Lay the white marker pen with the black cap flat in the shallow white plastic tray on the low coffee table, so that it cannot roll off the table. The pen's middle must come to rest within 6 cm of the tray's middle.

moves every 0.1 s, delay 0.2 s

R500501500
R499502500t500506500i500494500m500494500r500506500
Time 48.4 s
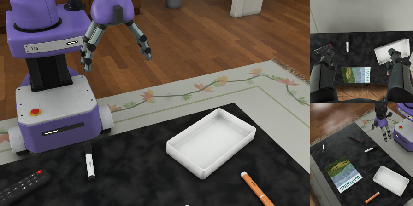C536 R476582409499600501593500538126t518426647i518574647m482574647r482426647e432483469

R499503499t500512500i500489500m500489500r500511500
R498505498t500511500i500489500m500489500r500511500
R496508497500501500500t500509499i500490499m500490499r500510499
R494511496t500506500i500489500m500489500r500511500
R493514494500501500500t500505500i500489500m500489500r500511500
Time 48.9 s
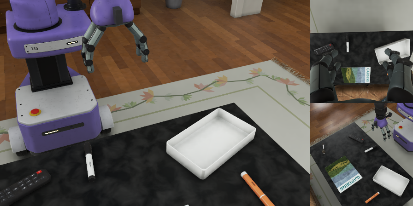C536 R476583409499600501593500538111t518437647i518563647m482563647r482437647e432483468

R492516494500502500500t500505500i500488500m500488500r500512500
R491518493t500507500i500489500m500489500r500511500
R491519492500501500500t500508500i500489500m500489500r500511500
R490522492500502500500t500508500i500488500m500488500r500512500
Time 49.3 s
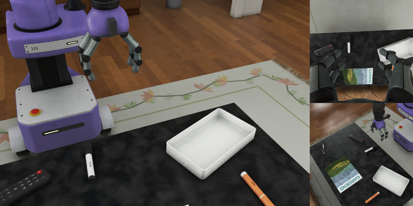C536 R473588407499600501593500535090t518444647i518550647m482550647r482450647e432485466

R490523492t500509500i500488500m500488500r500512500
R489524491500502500500t500509500i500488500m500488500r500512500
R489525491500502500500t500509500i500495500m500495500r500505500
R489525491499502500500t500511500i500495500m500495500r500505500
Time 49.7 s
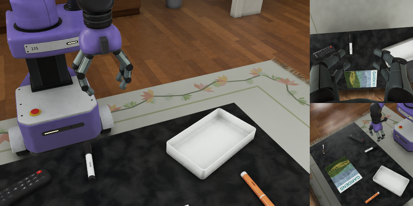C536 R468599402499600501594500533063t518456647i518535647m482535647r482465647e433489459

R489525491499502500500t500512500i500496500m500496500r500504500
R489526491500502500500t500504499i500492498m500492498r500509498
R489527491500502500500t500514496i500475492m500475492r500525492
R490526491500502500500t500501500i500498500m500498500r500502500
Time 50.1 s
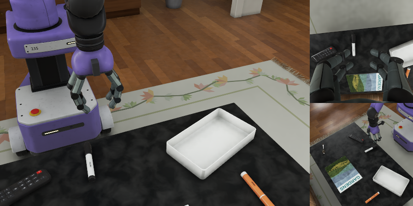C536 R463610398499600501595501530043t518469647i518528647m482528647r482472647e434494453

R490525492t500512498i500489497m500489497r500510497
R491525492500501500500t500497502i500513504m500513504r500487504
R492524493499502500500
R493522494
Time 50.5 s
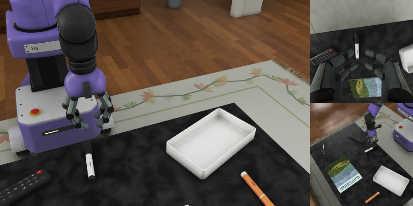C536 R458621395499600501596500528022t518478645i518516644m482516644r482484644e434501446

R494521495500501500500
R495520496e502509494
R497518497e503507496
R498516499
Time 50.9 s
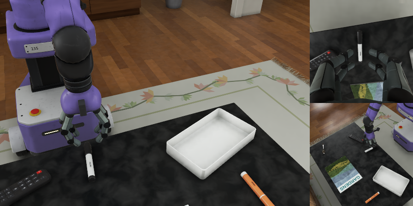C536 R455630392499600501597501526038t518473647i518527647m482527647r482473647e434507441

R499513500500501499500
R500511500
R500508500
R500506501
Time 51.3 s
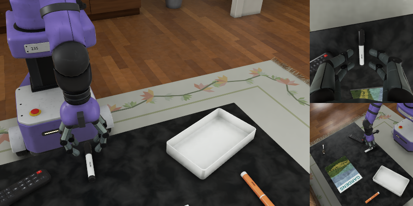C536 R455637391500600501597500525038t518473647i518527647m482527647r482473647e435511439

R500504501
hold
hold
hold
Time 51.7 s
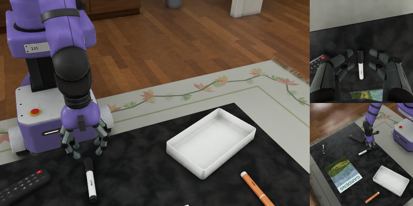C536 R455639392500600501597500525038t518473647i518527647m482527647r482473647e435511438

R500501497
R501501493
R502503489
R503504485
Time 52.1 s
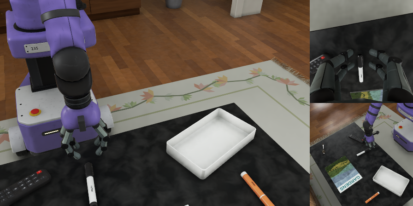C536 R455639391500600501597500525038t518473647i518527647m482527647r482473647e435512438

R504506482
R504508480
R504510479
R504510480
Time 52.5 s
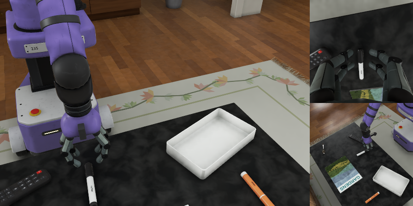C536 R456640384500600501597500525038t518473647i518527647m482527647r482473647e435518434

R504511482
R503511486
R501510492
R500508496499500500500
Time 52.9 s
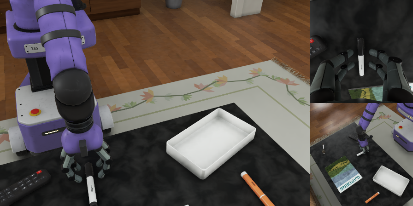C536 R458644376500600501597500525038t518473647i518527647m482527647r482473647e435525431

R500506498
R501504499
hold
hold
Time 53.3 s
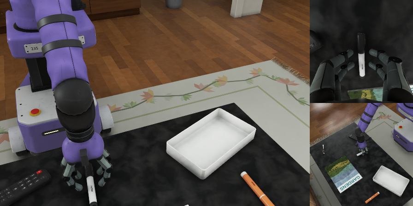C536 R458647373500600501597500525038t518473647i518527647m482527647r482473647e436529430

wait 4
R499502500
hold
R500501500
hold
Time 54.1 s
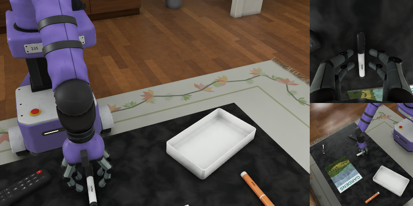C536 R458648373500600501597500525038t518473647i518527647m482527647r482473647e436529429

hold
R501502498
R501502497
R501502496
R501502496
R501503496
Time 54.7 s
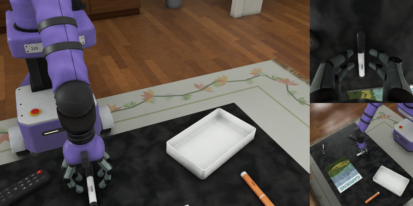C536 R458648373500600501597500525038t518473647i518527647m482527647r482473647e436530429

R501502497
R500502498
hold
R500502500
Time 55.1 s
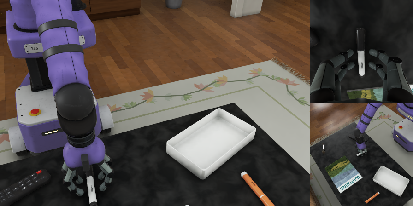C536 R459649371500600501597500525038t518473647i518527647m482527647r482473647e436532429

R500502501
hold
R500502500
hold
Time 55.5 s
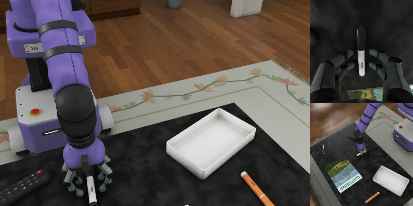C536 R459649371500600501597500525038t518473647i518527647m482527647r482473647e436532429

R500502500
R500502500
R499503500
hold
R500501500
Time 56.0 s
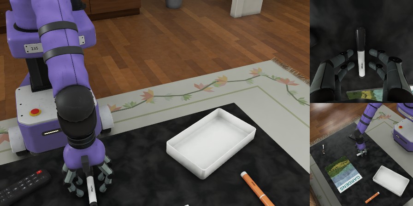C536 R459650371500600501597500525038t518473647i518527647m482527647r482473647e436532428

hold
Rr500499500
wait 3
Rt500502500i500497500m500497500r500503500
Rt500508500i500491500m500491500r500508500
Rt500512500i500487500m500487500r500512500
Rt500512500i500487500m500488500r500513500
Rt500504499i500494498m500494498r500506498
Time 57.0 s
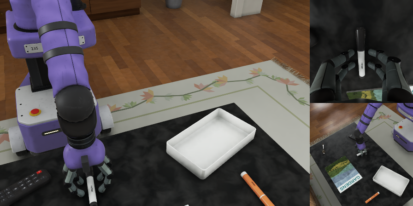C536 R459650371500600501597500525024t518480647i518520647m482520647r482479647e436532428

Rt500508497i500487495m500487495r500513495
Rt500513495i500481492m500481492r500518492
Rt500514494i500481492m500481492r500519492
hold
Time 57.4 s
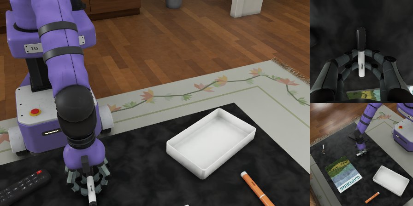C536 R459650371500600501597500525013t518486646i518514646m482514646r482486646e436532428

hold
R500499500
R500497500
R500495500
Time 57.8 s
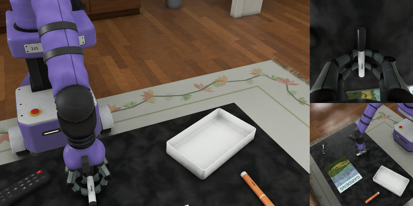C536 R459649371500600501597500525011t518487646i518514646m482513646r482486646e436532428

R500493500
R501490500
R502488501
R504487502500501500500
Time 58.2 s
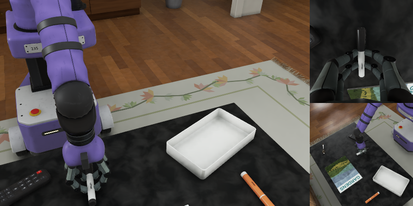C536 R459646371500600501597500525011t518487646i518514646m482513646r482486646e436530429

R506487503500503500500
R509485504500504500500
R511485506500505500500
R514485507500506500500
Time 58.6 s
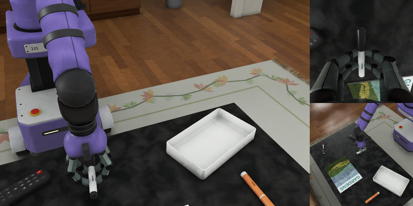C536 R461640372500600500598500522011t518487646i518514646m482513646r482486646e436526431

R516486509501506500500
R519487510501507500500
R521488510500509500500
R523490511500509501500
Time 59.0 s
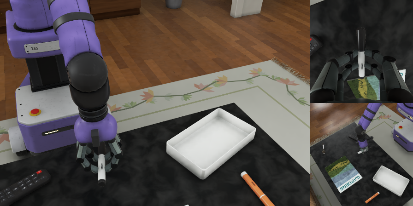C536 R467633375500600501599500513011t518487646i518514646m482513646r482486646e439522435

R523491512500509501500
R525494513500510500500
R526497513500511500500
R528499513500512500500
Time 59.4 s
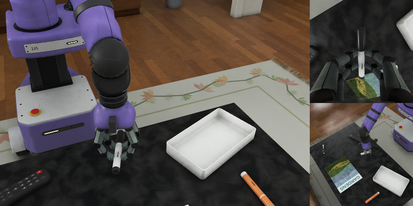C536 R478629380499600501600501498011t518487646i518514646m482513646r482486646e445519440

R528501513500512500500
R528502513500511500500
R529502514500511499500
R529501515500512499500
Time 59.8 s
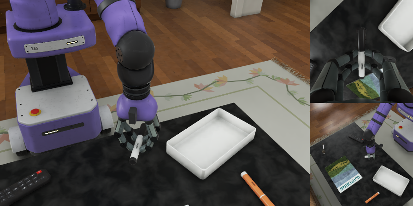C536 R490628386499600501598501480011t518487646i518514646m482513646r482486646e452521445

R528501515500512500500
R529501515500512500500e518506516
R529501515500512500500
R528501514499511500500
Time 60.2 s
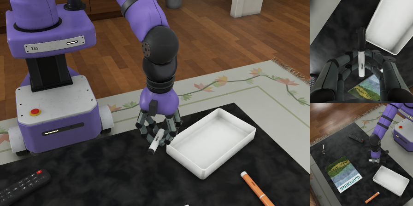C536 R504628394500600501592500461011t518487646i518514646m482513646r482486646e462525451

R526503513499511500500
R527504513500511500500
R526506512500510500500
R524508512500510499500
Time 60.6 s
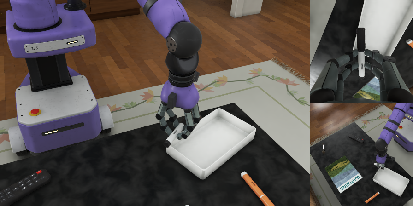C536 R517629400500600501584501445011t518487646i518514646m482513646r482486646e468531456

R522509512500509499500
R520509510500508500500
R519510509500508500500
R517510508500507500500
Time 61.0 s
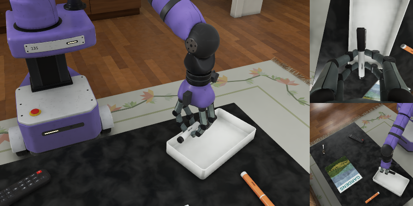C536 R526632404500600501576500435011t518487646i518514646m482513646r482486646e472536458

R515509507500506500500
R512508506500505499500
R510507505500504499500
R507505503
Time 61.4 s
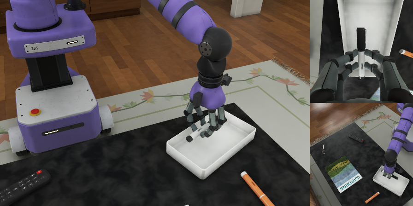C536 R533636408500600501569501427011t518487646i518514646m482513646r482486646e475545460

R504503501500501500500
R502502500500501500500
hold
hold
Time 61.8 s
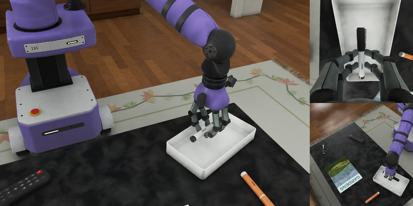C536 R536637409500600501566500425011t518487646i518514646m482513646r482486646e475549460

R500500500
hold
R500501500
R500503500
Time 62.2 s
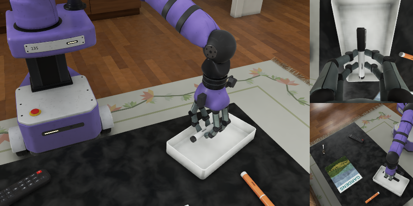C536 R536637409501600501566500425011t518487646i518514646m482513646r482486646e475550460

R500505500
R500507500t500513494m500483493r500517493
R500507500
R500506500
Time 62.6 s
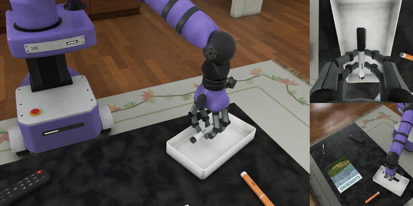C536 R536639409501600501566500425011t518487646i518514646m482513646r482486646e475551460

R500506500
R500507500
R500507500
R500506500
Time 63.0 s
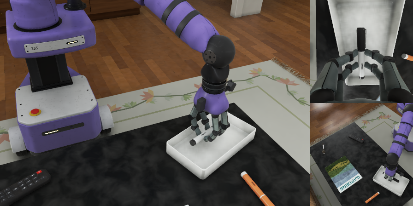C536 R536641409501600501566500425011t518487646i518514646m482513646r482486646e475552459

R500506500
R500507500
R500507500
R500506500
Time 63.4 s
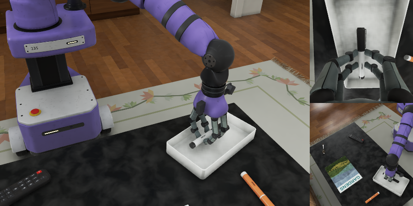C536 R536644409501600501566500425011t518487646i518514646m482513646r482486646e475555459

R501506500
R501506500
R500505500
R500504500
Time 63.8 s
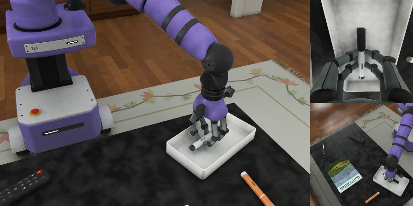C536 R536646409501600501566500425011t518487646i518514646m482513646r482486646e475557459

R500505500
R500504499
R500503499
R500503500
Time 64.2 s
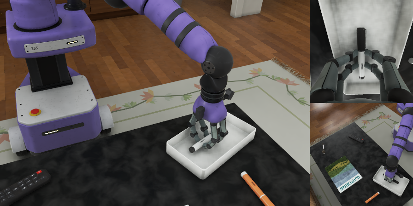C536 R536648409500600501566500425011t518487646i518514646m482513646r482486646e475559459

hold
R501502500
R501502500
hold
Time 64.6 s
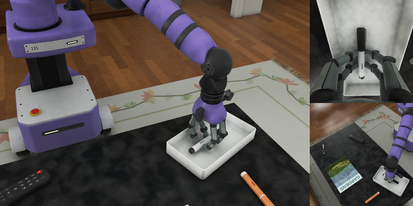C536 R536649409501600501566500425011t518487646i518514646m482513646r482486646e475559459

R500502500
hold
R500502500
R500503500
R500501500
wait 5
Ri500483493m500484494r500516494
Rt500506497i500491497m500492497r500508497
Rt500499500i500500501m500499500r500501500
Ri500501500m500501500r500499500
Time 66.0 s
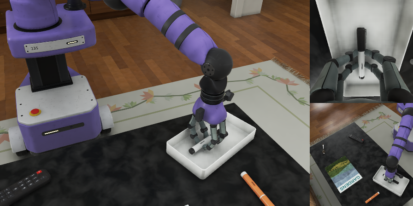C536 R536649409501600501566500425012t518486646i518514646m482514646r482486646e475559459

Rt500499500i500502500m500502500r500499500
Rt500499500i500503500m500502500r500498500
Rt500497500i500504500m500503500r500497500
Rt500493500i500509500m500509500r500491500
Ri500510500m500510500r500490500
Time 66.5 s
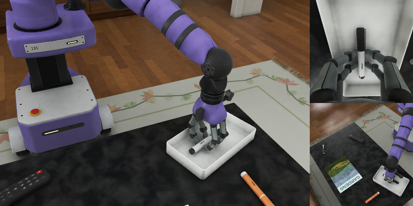C536 R536649409501600501566500425017t518484646i518516646m482516646r482484646e475559459

Rt500495500i500509500m500510500r500490500
Ri500506500m500507500r500493500
hold
Ri500500501m500501500
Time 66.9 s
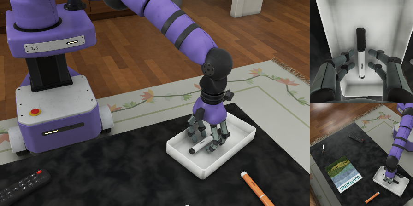C536 R536649409501600501566500425034t518476646i518526646m482527646r482473646e475559459

Rm500500501r500499501
Ri500498501m500498501r500500501
R500501500i500498500m500496500r500503500
R500500500i500498500r500504500
R500499500i500498500m500497500
R500497500i500498500r500503500
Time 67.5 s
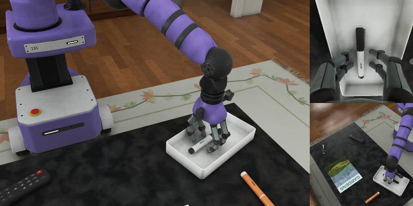C536 R536649409501600501566500425034t518476646i518526647m482527647r482472647e475559459

R500493500
R500489500r500501500
R500486500
R501482500
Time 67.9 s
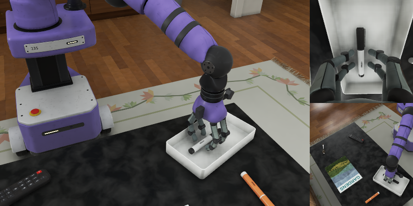C536 R535647409501600501566500425032t518476646i518524647m482524647r482476647e475557459

R500480500
R500477500
R498475501
R496474502
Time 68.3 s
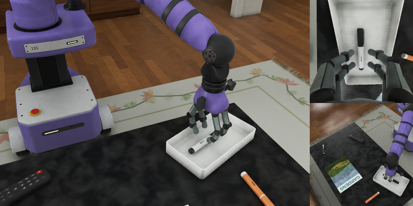C536 R536639409501600501566500425032t518476646i518524647m482524647r482476646e475550460

R493474504
R491474505
R490474506
R490476506
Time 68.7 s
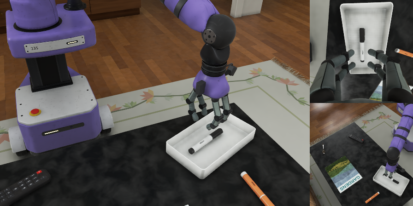C536 R534627410501600501566500425032t518476646i518524647m482524647r482476646e475539462

R490477506
R490479506
R491482506
R492485506
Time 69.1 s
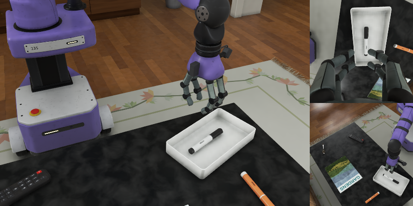C536 R529616413501600501566500425032t518476646i518524647m482524647r482476646e472525466

R493489504
R495494502
R498498501
R500499501
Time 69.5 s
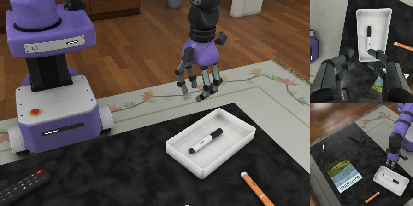C536 R525608415501600501566500425032t518476646i518524647m482524647r482476646e469517468

hold
hold
hold
hold
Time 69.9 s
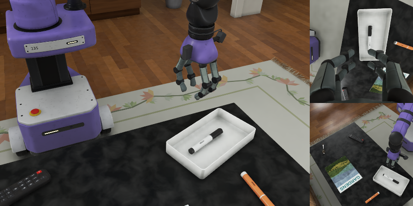C536 R525608415501600501566500425032t518476646i518524647m482524647r482476646e469516469

hold
hold
hold
hold
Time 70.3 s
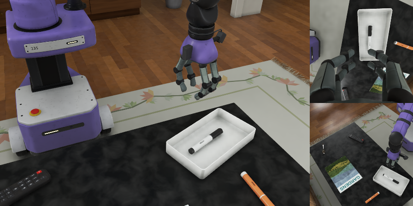C536 R525608415501600501566500425032t518476646i518524647m482524647r482476646e469516469

hold
hold
hold
hold
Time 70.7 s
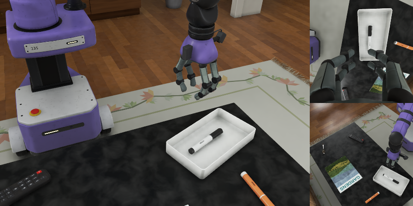C536 R525608415501600501566500425032t518476646i518524647m482524647r482476646e469516469

done
